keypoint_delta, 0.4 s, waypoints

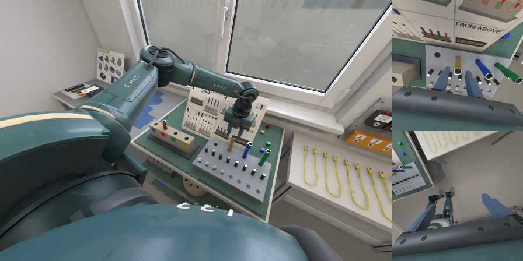R 481 89 -10, 0 100 0, 79 0 -61, 110. L 172 428 415, -1 100 0, 82 1 -58, 36. Base. Head 38 44. Camera 589, 0 70 72, 100 0 0

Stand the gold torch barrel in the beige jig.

R500500500 L500516500500500500500500500 B500500500 E499500
